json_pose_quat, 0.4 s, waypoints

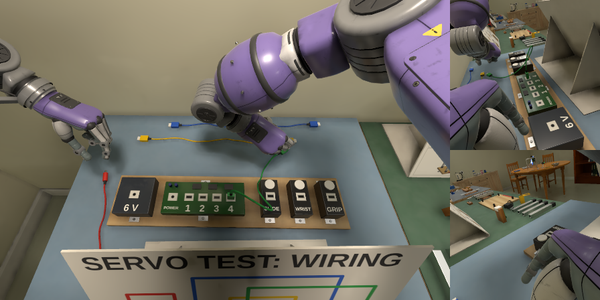R 443 -151 906, 43 -57 -70, -80 -59 -2, 17, tips 15 24 124, 15 69 126, 6 43 74, -10 40 66. L 360 286 948, -40 -7 -91, -4 100 -6, 14, tips 15 -26 124, 15 -67 125, 6 -43 74, -10 -40 66. Base. Head 0 59. Camera 137 0 1339, 52 0 -86, 0 -100 0
{"right": {"position": [0.443, -0.151, 0.906], "rotation": [0.167, 0.823, -0.418, 0.347], "gripper": 0.017, "thumb": [0.015, 0.024, 0.124], "index": [0.015, 0.069, 0.126], "middle": [0.006, 0.043, 0.074], "ring": [-0.010, 0.040, 0.066]}, "left": {"position": [0.360, 0.286, 0.948], "rotation": [0.206, 0.012, -0.978, 0.032], "gripper": 0.014, "thumb": [0.015, -0.026, 0.124], "index": [0.015, -0.067, 0.125], "middle": [0.006, -0.043, 0.074], "ring": [-0.010, -0.040, 0.066]}, "base": [0.000, 0.000, 0.000], "head": [0.001, 1.028]}

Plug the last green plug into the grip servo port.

{"right": {"position": [0.443, -0.160, 0.865], "rotation": [0.191, 0.809, -0.409, 0.376], "thumb": [0.015, 0.025, 0.124]}, "left": {"position": [0.360, 0.285, 0.948], "gripper": 0.013, "index": [0.015, -0.066, 0.125], "middle": [0.006, -0.043, 0.073]}}
